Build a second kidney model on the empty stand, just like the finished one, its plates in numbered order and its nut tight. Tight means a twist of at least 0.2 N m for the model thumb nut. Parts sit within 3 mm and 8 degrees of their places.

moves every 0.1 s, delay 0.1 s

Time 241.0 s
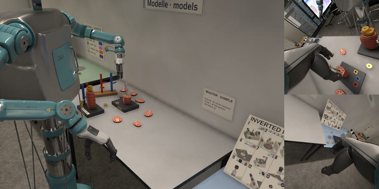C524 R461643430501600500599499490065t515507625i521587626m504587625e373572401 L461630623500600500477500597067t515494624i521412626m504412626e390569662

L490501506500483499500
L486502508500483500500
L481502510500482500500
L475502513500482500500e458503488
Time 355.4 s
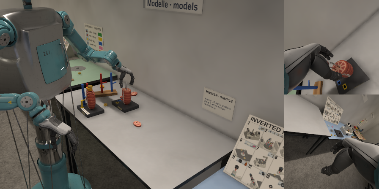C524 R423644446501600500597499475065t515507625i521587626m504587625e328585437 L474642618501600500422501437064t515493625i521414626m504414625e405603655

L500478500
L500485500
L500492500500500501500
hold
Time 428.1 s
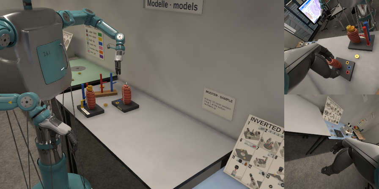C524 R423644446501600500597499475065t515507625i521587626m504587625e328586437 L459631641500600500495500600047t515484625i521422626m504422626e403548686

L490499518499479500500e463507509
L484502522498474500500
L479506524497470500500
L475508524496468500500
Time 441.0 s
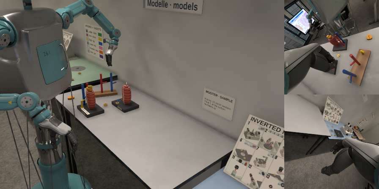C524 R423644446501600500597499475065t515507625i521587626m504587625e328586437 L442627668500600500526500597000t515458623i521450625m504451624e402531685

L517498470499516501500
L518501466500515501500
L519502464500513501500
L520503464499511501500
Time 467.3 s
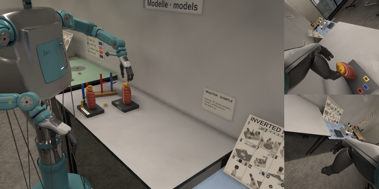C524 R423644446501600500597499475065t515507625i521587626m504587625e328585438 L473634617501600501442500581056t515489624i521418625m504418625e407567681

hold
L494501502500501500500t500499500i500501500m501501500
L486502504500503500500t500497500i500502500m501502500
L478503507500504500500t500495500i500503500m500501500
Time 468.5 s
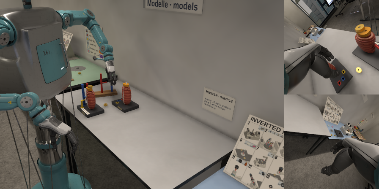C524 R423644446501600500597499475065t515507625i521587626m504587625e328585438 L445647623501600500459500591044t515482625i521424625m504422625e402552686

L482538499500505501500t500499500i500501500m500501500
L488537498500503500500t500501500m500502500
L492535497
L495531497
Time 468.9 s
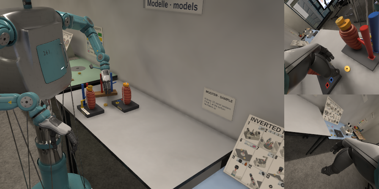C524 R423644446501600500597499475065t515507625i521587626m504587625e328585438 L438663622500600500465500594041t515481624i521425625m504424625e398567684

L496527497499500500500
L497522498
L498517499
L499511500
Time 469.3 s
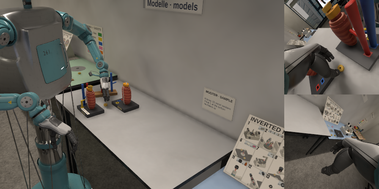C524 R423644446501600500597499475065t515507625i521587626m504587625e328585438 L437674621500600499465501594042t515481624i521425625m504424625e396576681

L500506500
L500503500
hold
hold
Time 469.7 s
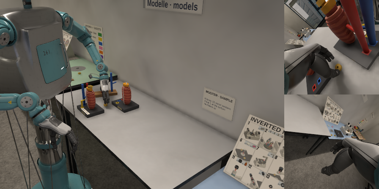C524 R423644446501600500597499475065t515507625i521587626m504587625e328585438 L436676621500600499465501594042t515481624i521425625m504424625e395577681

hold
L500504500t500498500i500502500
L500509499t500494499i500504499m500502500
L500512499t500498500i500501500m500501500
L499512500t500501500i500499500
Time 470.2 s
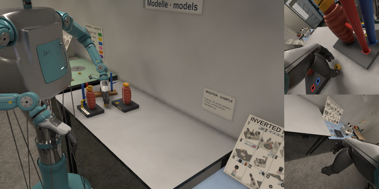C524 R423644446501600500597499475065t515507625i521587626m504587625e328585438 L436678621500600499465501594039t515479624i521427625m504425625e395579680

L500510500
L500508500
L500506500
L499504500
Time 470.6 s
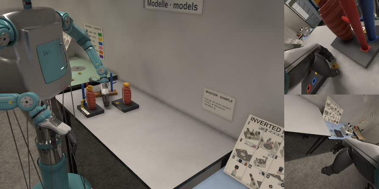C524 R423644446501600500597499475065t515507625i521587626m504587625e328585438 L436683621500600499465501594039t515480624i521426625m504426625e394583678

hold
L500501501
L500501501
hold
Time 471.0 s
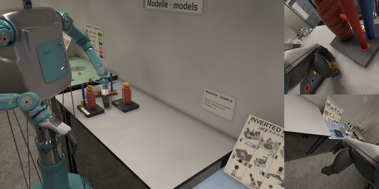C524 R423644446501600500597499475065t515507625i521587626m504587625e328585438 L436684621500600499465501594039t515480624i521426625m504426625e394584678

hold
Lt500498500i500502500m500502500
Lt500496500i500505500m500504500
Lt500496500m500504500
Lt500496500i500504500m500504500
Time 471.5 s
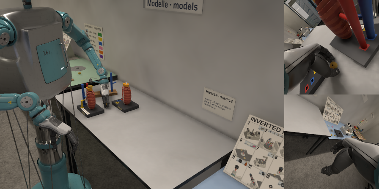C524 R423644446501600500597499475065t515507625i521587626m504587625e328585438 L436684621500600499465501594033t515477624i521430625m504429625e394584678

Lt500497500i500504500m500504500
Lt500497500i500504500m500504500
Lt500496500i500504500m500504500
Lt500496500i500505500m500504500
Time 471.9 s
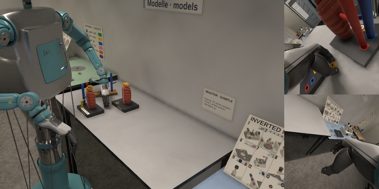C524 R423644446501600500597499475065t515507625i521587626m504587625e328585438 L436684621500600499465501594025t515474624i521434625m504434625e394584678

Lt500496500i500505500m500504500
Lt500501500i500505500m500499500
Lt500499500i500501500m500501500
Lt500494498i500502499m500502499
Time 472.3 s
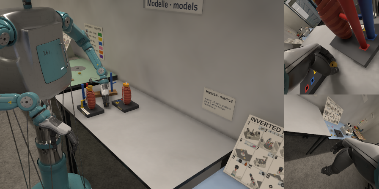C524 R423644446501600500597499475065t515507625i521587626m504587625e328585438 L436684621500600499465501594022t515473625i521438626m504435625e394584678

Li500501499
Lt500495499
Li500502499
hold
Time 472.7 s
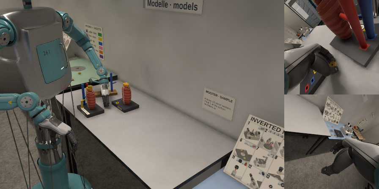C524 R423644446501600500597499475065t515507625i521587626m504587625e328585438 L436684621500600499465501594019t516471624i521438625m504435625e394584678

hold
Li500502500
hold
hold
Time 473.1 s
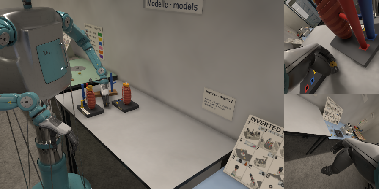C524 R423644446501600500597499475065t515507625i521587626m504587625e328585438 L436684621500600499465501594019t516471624i521438625m504435625e394584678

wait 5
Li500501500
Lt500499500m500501500
Lt500501500i500499500m500499500
Lt500501500m500498500
Lt500502500i500498500m500498500
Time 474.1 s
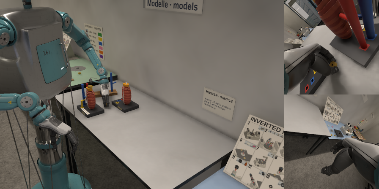C524 R423644446501600500597499475065t515507625i521587626m504587625e328585438 L436684621500600499465501594021t516472624i521438625m504435625e394584678

Lt500503500i500497500m500497500
Lt500504500i500495500m500496500
Li500494500
Li500495500
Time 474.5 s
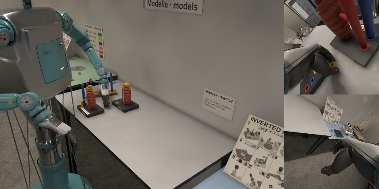C524 R423644446501600500597499475065t515507625i521587626m504587625e328585438 L436684621500600499465501594030t515476624i521433625m504430625e394584678

hold
hold
L502500500
L503500501
L503500501
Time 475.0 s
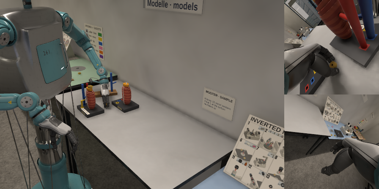C524 R423644446501600500597499475065t515507625i521587626m504587625e328585438 L436684621500600499465501594032t515476624i521430625m504430625e394584677

hold
hold
hold
L501500500
L502500501
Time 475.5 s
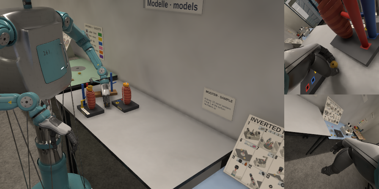C524 R423644446501600500597499475065t515507625i521587626m504587625e328585438 L437684621500600499465501594032t515476624i521430625m504430625e394584677

hold
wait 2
Lt500495500i500505500m500505500
hold
Lt500495500i500505500m500505500
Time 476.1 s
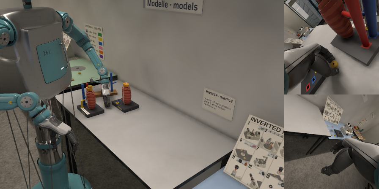C524 R423644446501600500597499475065t515507625i521587626m504587625e328585438 L438684621500600499465501594027t515474624i521432625m504432625e394584677

Lt500496500i500505500m500505500
Lt500501500i500501500m500505500
Lm500505500
Lm500505500
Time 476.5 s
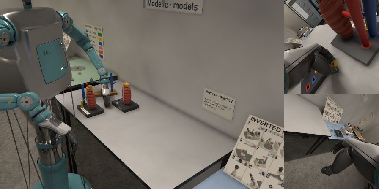C524 R423644446501600500597499475065t515507625i521587626m504587625e328585438 L437684621500600499465501594022t515473625i522435626m504438625e394584677

Lm500505500
Lt500495499i499504499m500500499
Lt500493499
hold
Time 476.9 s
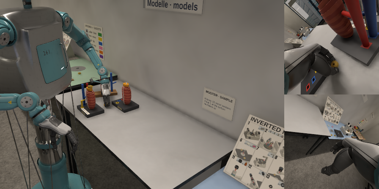C524 R423644446501600500597499475065t515507625i521587626m504587625e328585438 L438684622500600499465501594020t515473624i521436625m504441625e394584677

Lt500495499m501501500
Li500504499
Lt501495499
Lm500502499
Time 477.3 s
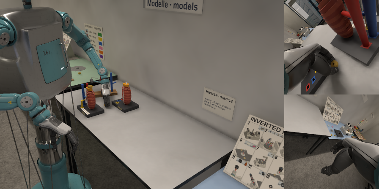C524 R423644446501600500597499475065t515507625i521587626m504587625e328585438 L438684621500600499465501594019t515472624i521436625m504440625e394584677

hold
hold
hold
hold
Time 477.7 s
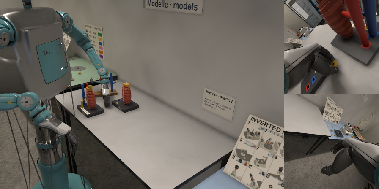C524 R423644446501600500597499475065t515507625i521587626m504587625e328585438 L437684621500600499465501594019t515472624i521436625m504440625e394584677

hold
L500499499
L500498500
L501498500
L501497500
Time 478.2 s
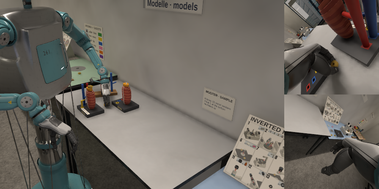C524 R423644446501600500597499475065t515507625i521587626m504587625e328585438 L438683621500600499465501594019t515472624i521436625m504440625e394584677

L500495500
L500493500
L500493500
L500493500
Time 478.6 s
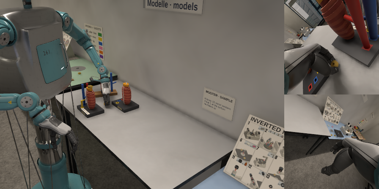C524 R423644446501600500597499475065t515507625i521587626m504587625e328585438 L438681622500600499465501594019t515472624i521436625m504440625e395582679

L499494500
L499496500
L500497500
hold
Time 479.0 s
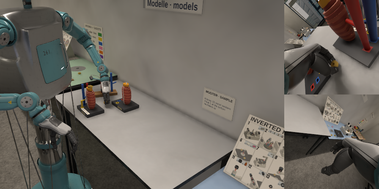C524 R423644446501600500597499475065t515507625i521587626m504587625e328585438 L438679621500600499465501594019t515472624i521436625m504440625e395580680

hold
hold
L501495500
L502489500
L503483501
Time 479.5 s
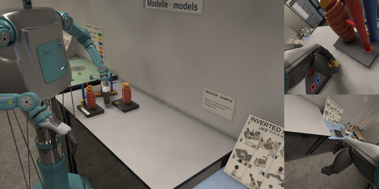C524 R423644446501600500597499475065t515507625i521587626m504587625e328585438 L438677622500600499465501594019t515472624i521436625m504440625e396578680

L503479501500499500500
L504475501
L505472501500498500500
L505470501
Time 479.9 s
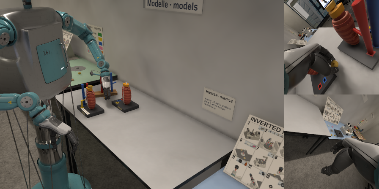C524 R423644446501600500597499475065t515507625i521587626m504587625e328585438 L439668622500600499464501593019t515472624i521436625m504440625e398569684

L505470501500499500500
L506471501500498500500
L508471500
L510471500500498500500
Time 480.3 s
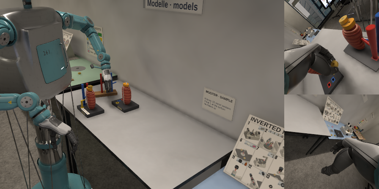C524 R423644446501600500597499475065t515507625i521587626m504587625e328585438 L442655623501600500461501592019t515472624i521436625m504440625e401557686

L513473499500497500500
L516475499499497500500
L519476498499497500500
L521478498500497500500
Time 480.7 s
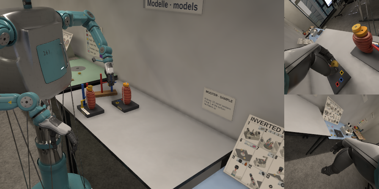C524 R423644446501600500597499475065t515507625i521587626m504587625e328585438 L448644622501600499457501590019t515472624i521436625m504440625e403549686

L522480497500496500500
L523481496500496500500
L524482495500496500500
L525486496500496500500
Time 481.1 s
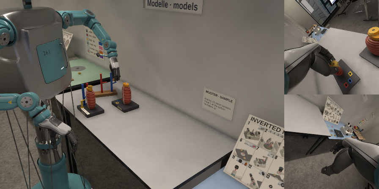C524 R423644446501600500597499475065t515507625i521587626m504587625e328585438 L457635621501600499453501588019t515472624i521436625m504440625e403551686

L525491496500497500500
L523496495500498500500
L521498495500498499500
L518500496500498499500t502495499m500501500
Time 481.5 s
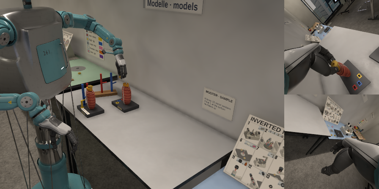C524 R423644446501600500597499475065t515507625i521587626m504587625e328585438 L467632619500600499449501586019t515472624i521436625m504440625e405561684

L515500497500498500500
L512501498
L510500498500499499500
L507500499
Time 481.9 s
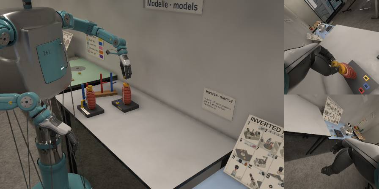C524 R423644446501600500597499475065t515507625i521587626m504587625e328585438 L474632618501600499447501585019t516472624i521436625m504440625e407567681

L504500499500499500500
hold
hold
hold
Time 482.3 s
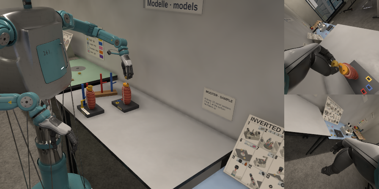C524 R423644446501600500597499475065t515507625i521587626m504587625e328585438 L475632617501600499446501584019t516472624i521436625m504440625e408568681

L499501500
L499503500
L499506499
L498507499
L499507499
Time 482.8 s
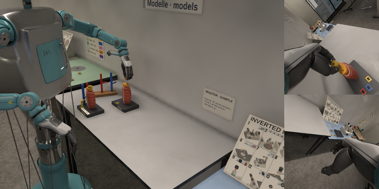C524 R423644446501600500597499475065t515507625i521587626m504587625e328585438 L475634617501600499446501584019t516472624i521436625m504440625e407569680

L499506499
L500504499
L500503500
Lt500495499
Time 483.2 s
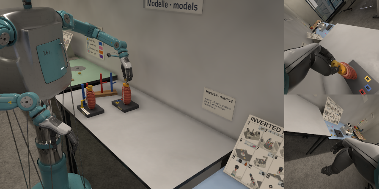C524 R423644446501600500597499475065t515507625i521587626m504587625e328585438 L474636617501600499446501584019t516472624i521436625m504440625e407570680

hold
hold
L499500500
L499501501
